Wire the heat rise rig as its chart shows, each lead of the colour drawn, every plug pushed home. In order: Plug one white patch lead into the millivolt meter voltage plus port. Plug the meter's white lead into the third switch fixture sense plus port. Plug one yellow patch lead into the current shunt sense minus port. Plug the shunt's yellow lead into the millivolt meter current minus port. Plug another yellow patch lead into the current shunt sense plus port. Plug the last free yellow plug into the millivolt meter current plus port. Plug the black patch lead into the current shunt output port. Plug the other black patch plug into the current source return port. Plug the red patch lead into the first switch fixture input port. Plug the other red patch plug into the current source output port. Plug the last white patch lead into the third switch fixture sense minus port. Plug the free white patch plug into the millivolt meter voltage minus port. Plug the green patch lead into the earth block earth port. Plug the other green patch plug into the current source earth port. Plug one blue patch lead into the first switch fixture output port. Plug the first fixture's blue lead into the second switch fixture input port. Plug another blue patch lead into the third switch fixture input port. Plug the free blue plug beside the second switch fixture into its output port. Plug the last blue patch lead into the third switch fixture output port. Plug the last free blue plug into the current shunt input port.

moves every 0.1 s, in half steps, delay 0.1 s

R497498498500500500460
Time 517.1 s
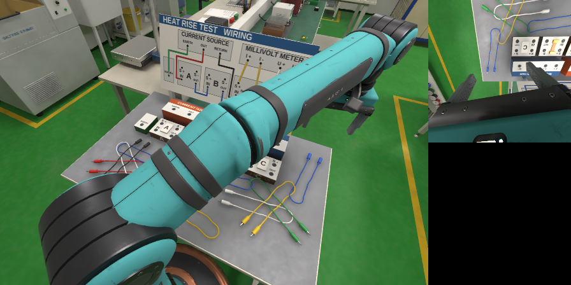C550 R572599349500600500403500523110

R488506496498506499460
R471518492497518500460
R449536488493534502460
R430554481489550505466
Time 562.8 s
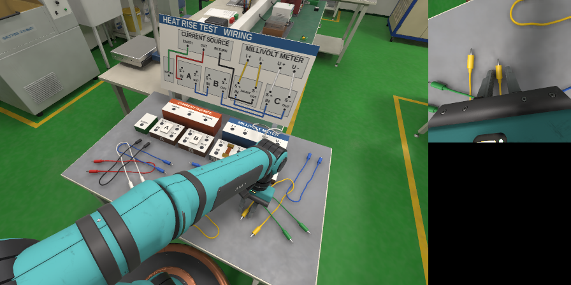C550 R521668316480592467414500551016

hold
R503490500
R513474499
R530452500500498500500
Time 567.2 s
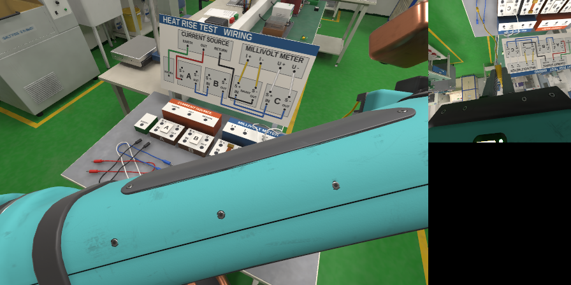C550 R551558313514568572402500520012

R337522445508476499500
R335532448507474500500
R337546452507474500500
R341562460509474501500
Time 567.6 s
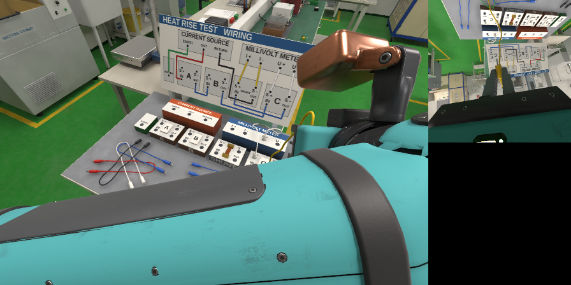C550 R525563305505564577400501506012

R355586478509474501500
R378606500509476501500
R421616537506480502500
R465612568506484502500
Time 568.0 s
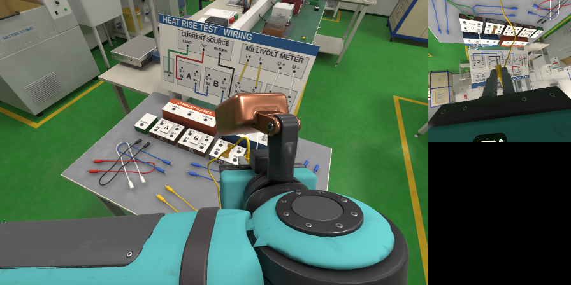C550 R504578305495560580400501493012

R499600593508488503500
R518588607509488501500
R527584616512490501500
R534588624513488502500
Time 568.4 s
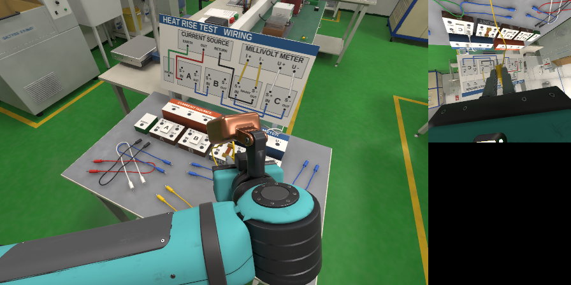C550 R505594321488557582401500486012

R539594630515488503500
R542598632515486503500
R541602634516486502500
R539604633518486503500
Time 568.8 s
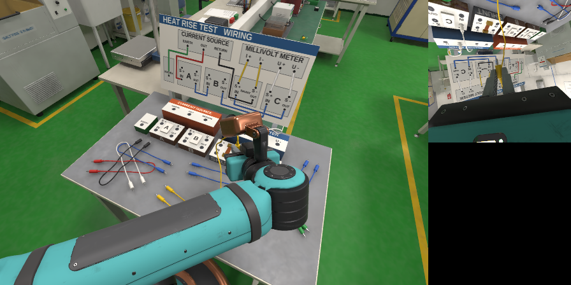C550 R511609342481550585402500478012

R539610630516488505500
R538614624516488505500
R537622616514488505500
R531628610512488504500
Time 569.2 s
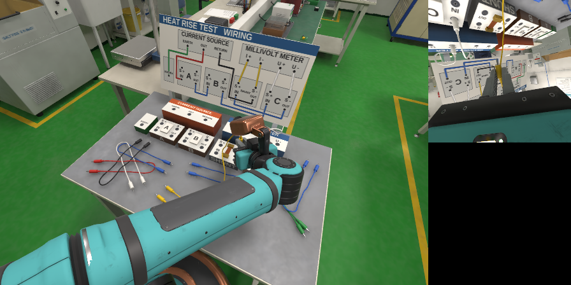C550 R517627362474542587404500471012

R524626592510490503500
R515612568
R507588542504498501500
R502560521
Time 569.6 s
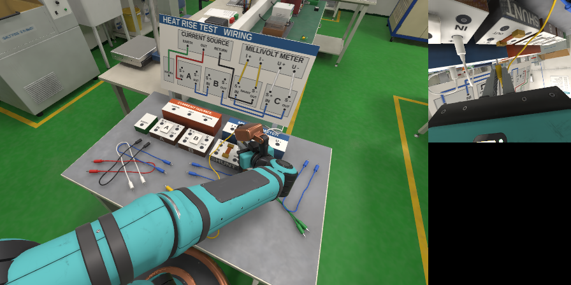C550 R521646375469538587406500467012

R500536510
hold
hold
hold
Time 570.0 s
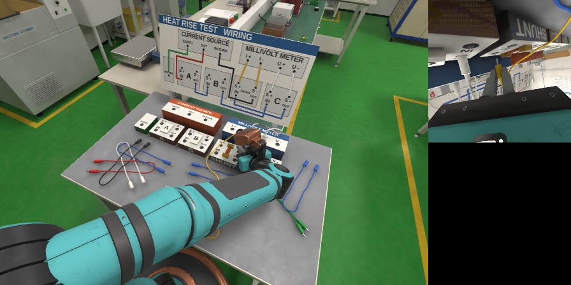C550 R521651376470537588406500467012

R498498499
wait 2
R498506499
R497514500
R497518500
R498516499
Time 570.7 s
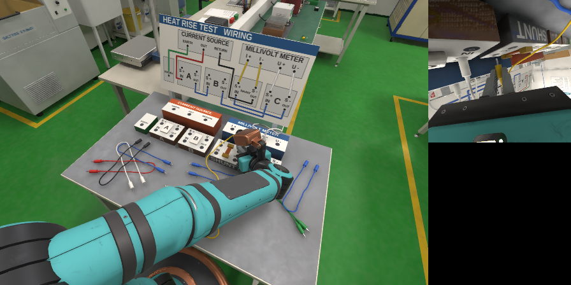C550 R521652376470537588406500467012

R497510498
R496506499
R498504499
R500504500
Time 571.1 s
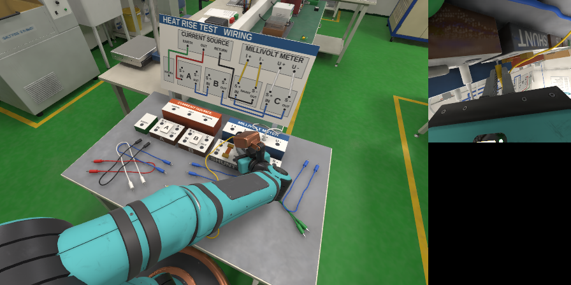C550 R520654376470537588405500467012

hold
hold
R498502499
hold
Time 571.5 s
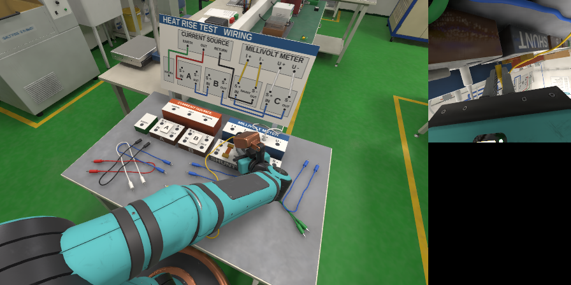C550 R521655377469537588406500467012

hold
hold
R500506500
R500514500
R500520500
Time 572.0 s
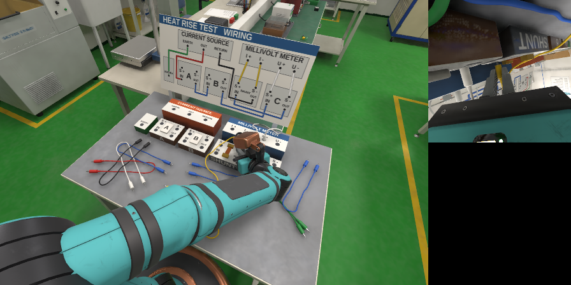C550 R521655377469537588406500467012

R500524500
hold
hold
R500506500
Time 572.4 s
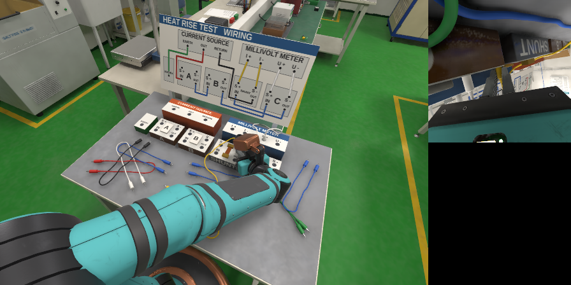C550 R520657377469536588406500467012

R498500499
R498498499
hold
hold
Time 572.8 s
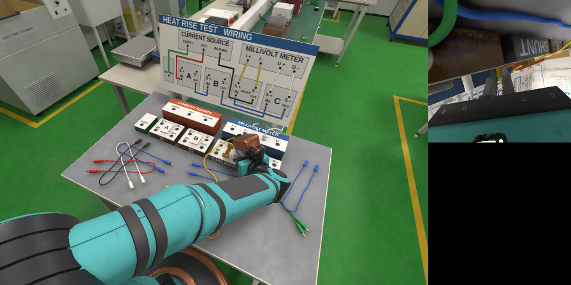C550 R520657377469537588406500467012

hold
R500496497500500500515
hold
hold
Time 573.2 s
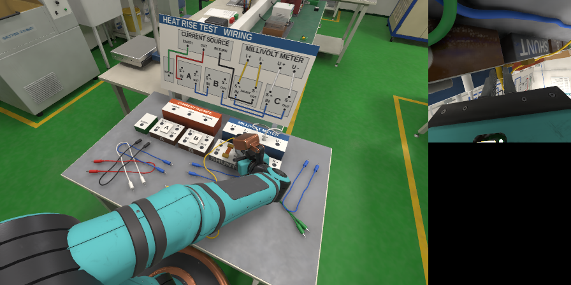C550 R521657376469537588406500467027

R498498499
R502492487
R509482464
R520462433498500499500
R530444401
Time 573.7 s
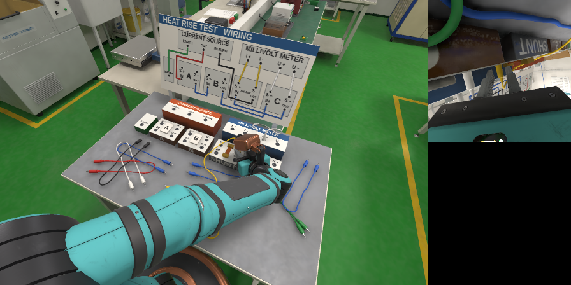C550 R521656374469537588406500467027

R529420395486504495500
R522398409470508490500
R505384429452514485500
R490382439441518482500
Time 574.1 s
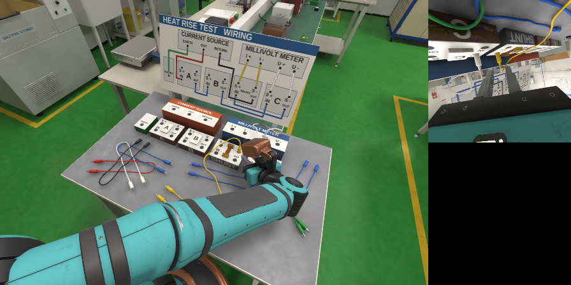C550 R526643358472546584405499469027

R479390437434520482500
R469406430433520483500
R461424422432520485500
R452446413431522486500
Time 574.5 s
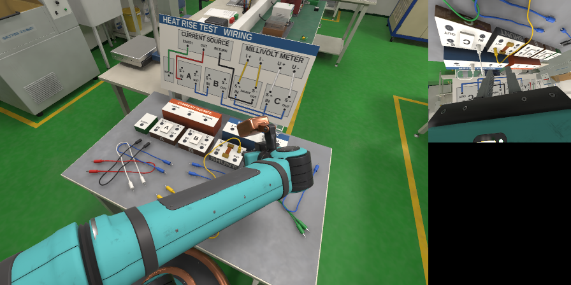C550 R523628350484572568402499478027

R446472408429522488500
R444498407428522490500
R446526411429520492500
R451548415429520495500
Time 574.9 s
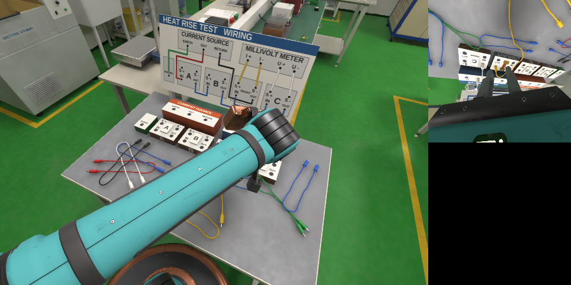C550 R514623334497595532400499492027

R457568424428520497500
R458584432428520500500
R464600441429520502500
R471612452429520505500
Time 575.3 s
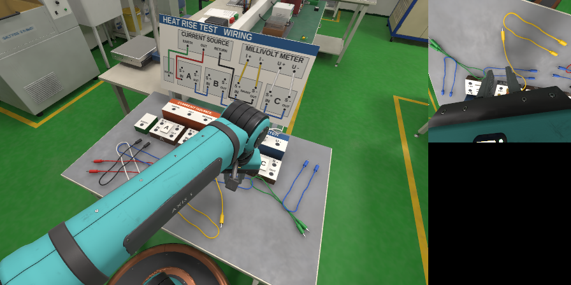C550 R506633322500600494400500503027

R478614462438516507500
R482610474451512506500
R487592483469508505500
R490568490
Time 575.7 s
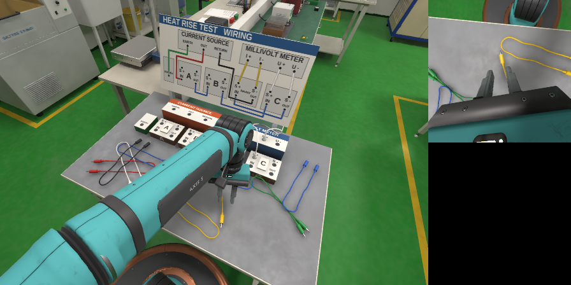C550 R503651317495593462401500512027

R495544494
R495526496
R497514498
R498506499500500500500
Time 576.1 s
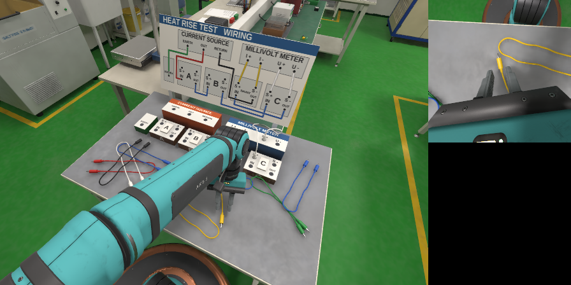C550 R502659316494591458401500514027

hold
hold
hold
R497518488
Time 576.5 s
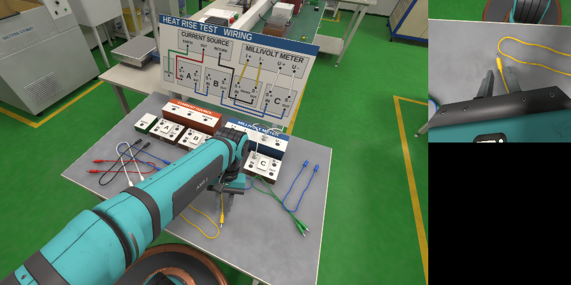C550 R502659316494591458401500514027

R494536478
R493546472
R494542474
R496530482
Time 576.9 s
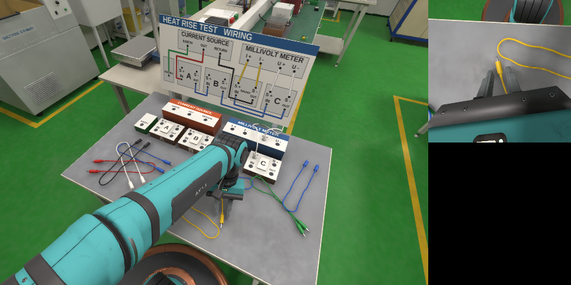C550 R501666313494591458401500514027

R497520488
R498510493500498500500
hold
hold
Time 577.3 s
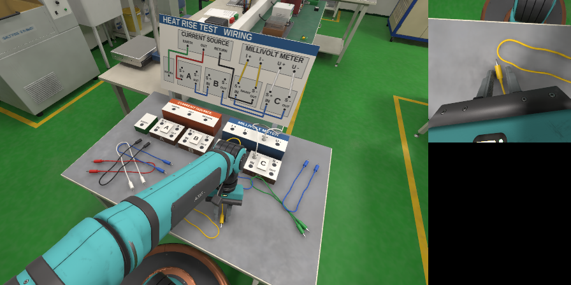C550 R501668311494591458401500513027

hold
R500500497500500500474
hold
hold
hold
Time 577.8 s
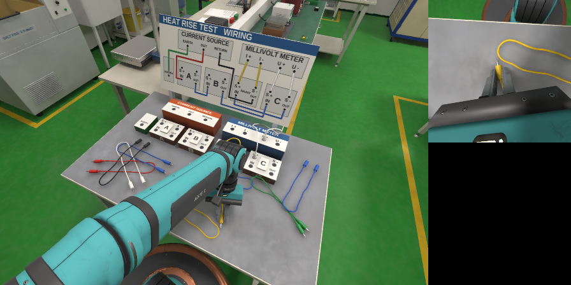C550 R501668311494591458401500513012

R500490500
R500470500
R503444510507498500500
R506418522518496499500
R510406534527492497500
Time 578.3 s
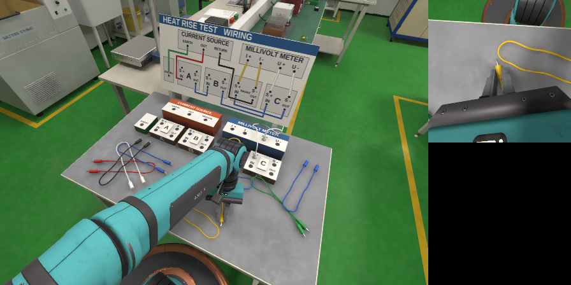C550 R501663312495591459401500513012

R512410541532492496500
R511432535527492497500
R508460523
R503482510
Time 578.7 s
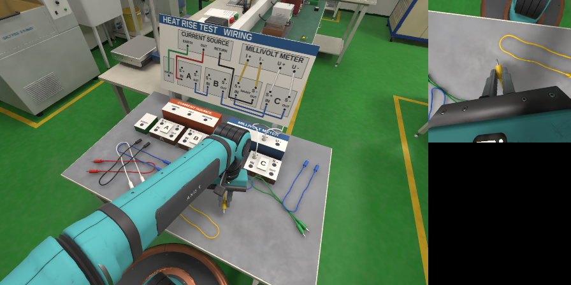C550 R503650318497597474400500508012

hold
hold
hold
R509472521517496497500
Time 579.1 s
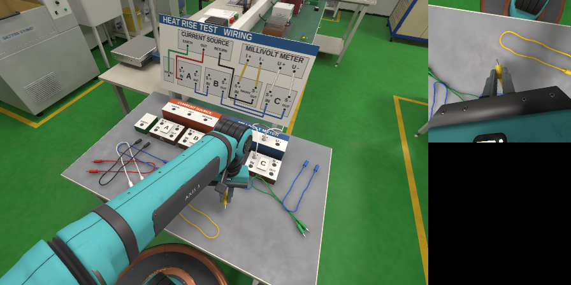C550 R503649319498597476400500508012

R517446547534490498500
R527422572551486498500
R531416587560482499500
R534418599564482500500
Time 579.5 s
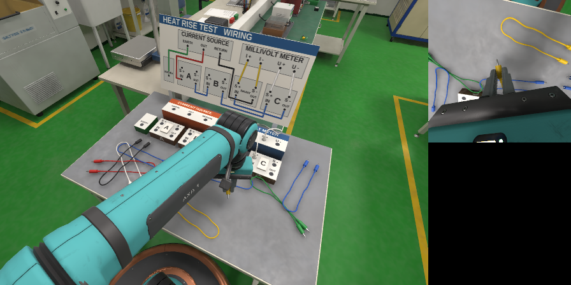C550 R507640328499600497400499501012

R535422608566480501500
R536428613568482502500
R538436617568482505500
R540444621569482508500
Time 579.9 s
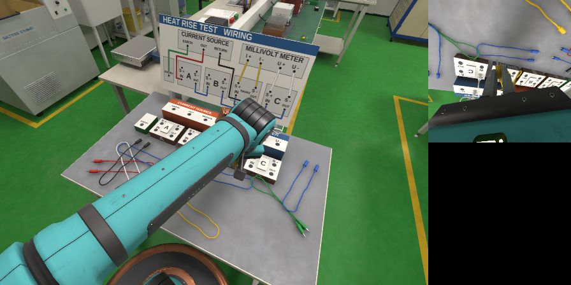C550 R513628346496594533400499490012

R542452625570480509500
R543464631569480511500
R544476633568482512500
R542496635564482514500
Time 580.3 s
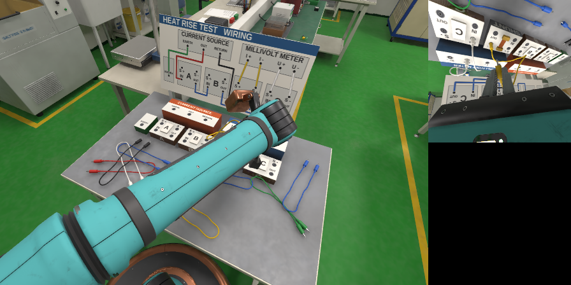C550 R519622367486576563402500479012

R539518633563484516500
R534550619560484516500
R528578600555486516500
R521590570541490512500
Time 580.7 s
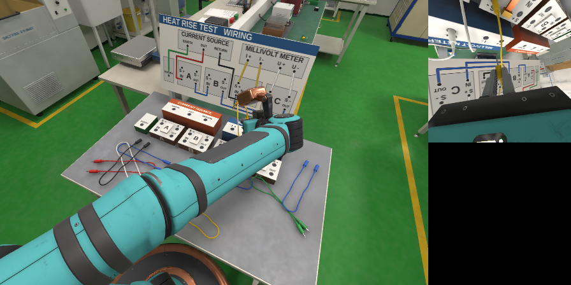C550 R525628387473550582405500469012

R511586543
R503562520510498503500
R500540507
hold
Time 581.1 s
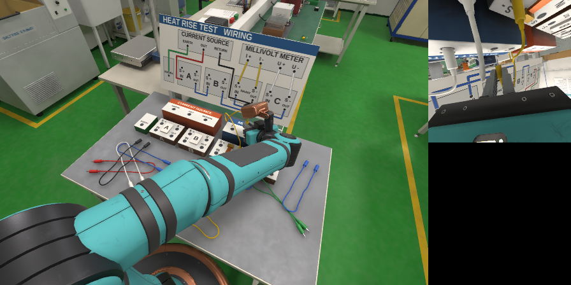C550 R527640393470540586406500467012

hold
hold
hold
hold
R498510496
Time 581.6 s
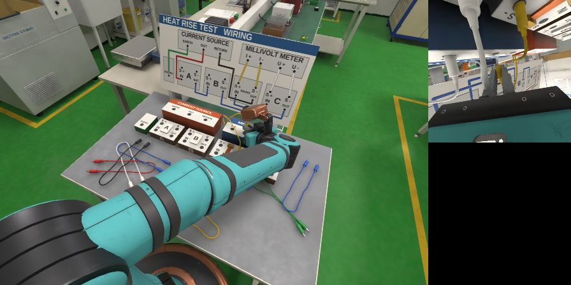C550 R527641393470540586406500467012

R498518496
R499522494
R498516496
R498510496
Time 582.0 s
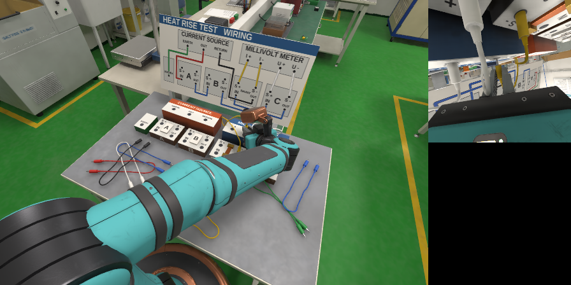C550 R527644392470540586406500467012

R496508499
R498508499
R500506497
hold
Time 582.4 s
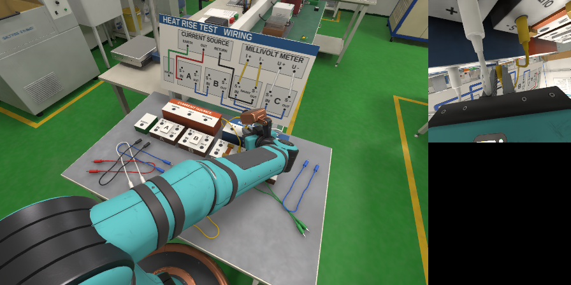C550 R527645393470540586406500467012

hold
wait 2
R500508497
R498516499
R498522499
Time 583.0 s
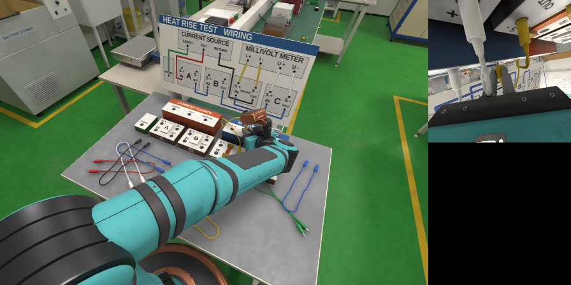C550 R527645393470540586406500467012

R498524499
R498520499
hold
R498508499
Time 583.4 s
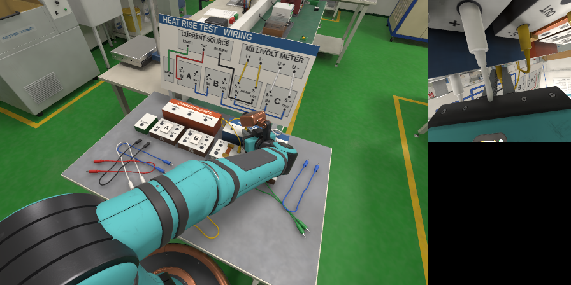C550 R527647393470539587406501467012

R498502499
R498500499
hold
hold
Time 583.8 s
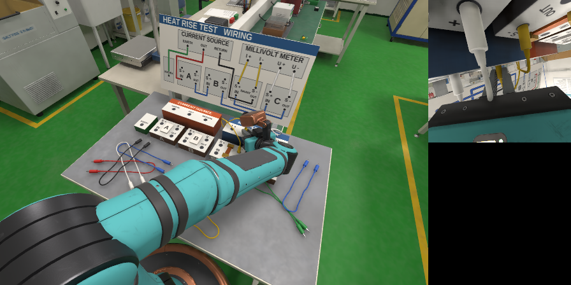C550 R527647393470540587406500467012

hold
R498500499500500500515
R498500499500500500514
hold
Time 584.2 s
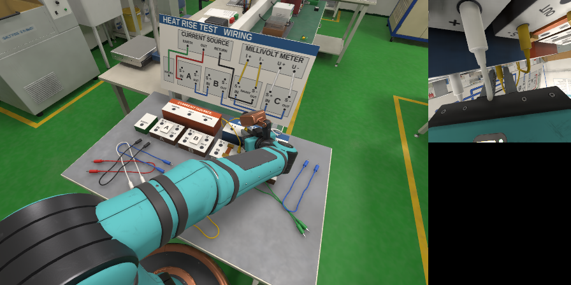C550 R527647393470540586406500467026

hold
R503490485
R512478464
R521458434498500499500
R532436405496502499500
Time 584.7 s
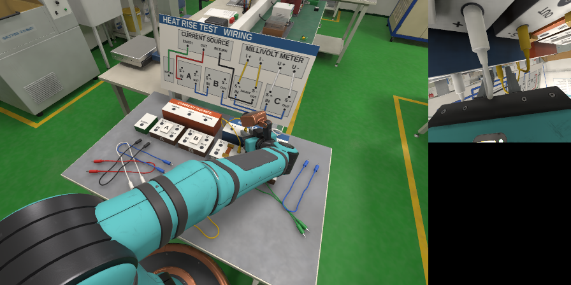C550 R528646390470540586406500467026

R529416400484504495500
R513400415465508490500
R487394436447514484500
R463398448437520481500
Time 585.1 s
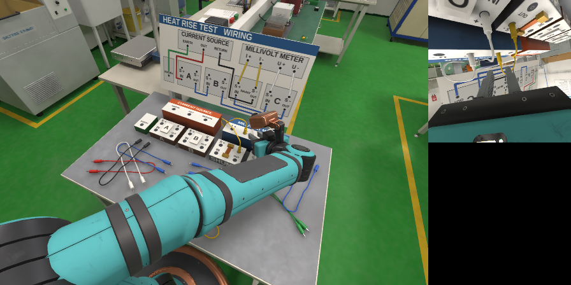C550 R532633375473550582405499469026

R447410451434526482500
R437424451435530484500
R429440451437536488500
R424456452437540491500
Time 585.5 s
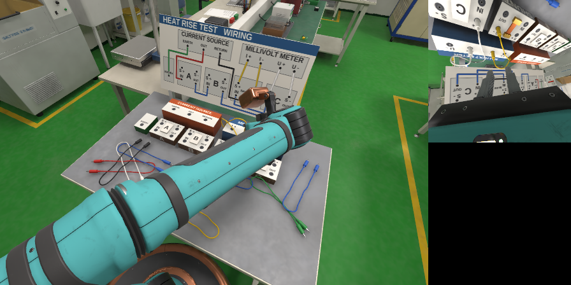C550 R524619368488578561402499483026

R419472451439544495500
R415482453442548498500
R415494453446552503500
R414500455451556506500
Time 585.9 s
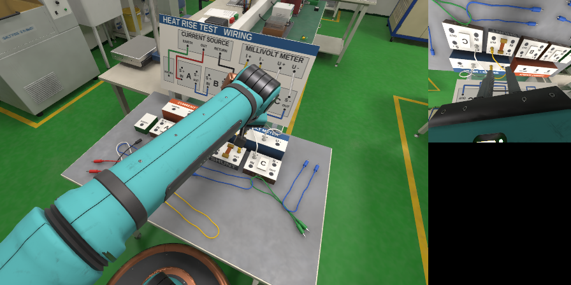C550 R510615361502595532400499508026

R416508456453558510500
R417514457457560515500
R420518457460562518500
R423520459466566520500
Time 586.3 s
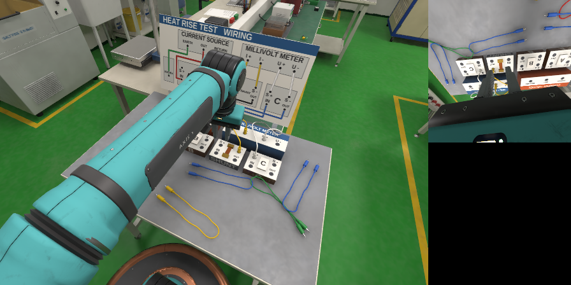C550 R497616354503600507408500539026

R425524460470568520500
R429528465473568523500
R432534468478568523500
R435536470482570524500
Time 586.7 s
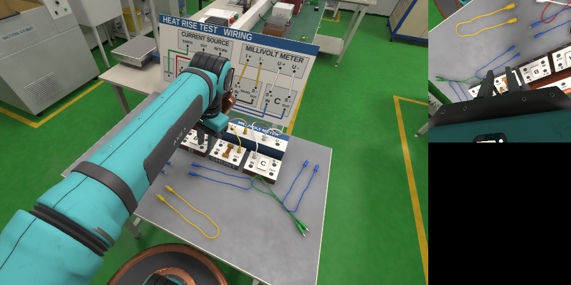C550 R485620348491599491429500570026

R438540470486572522500
R441540472489572522500
R446544473491572519500
R450546473494574518500
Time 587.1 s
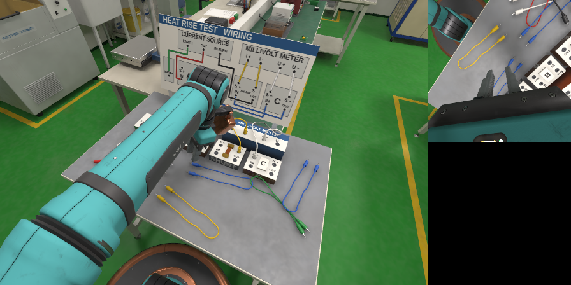C550 R475627344476597490462500593026

R451550472497574518500
R453550473498574516500
R456554475501574513500
R458558479502574511500
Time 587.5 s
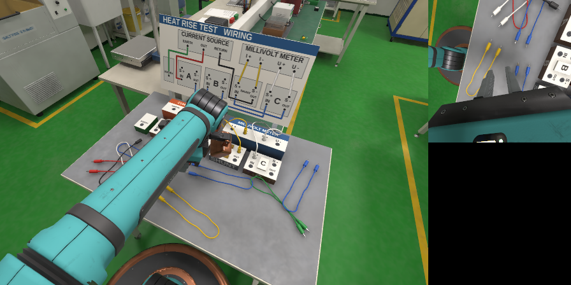C550 R468635340465594501503500600026

R463562480503574510500
R467568481504574508500
R473572483504566505500
R477574488504554505500
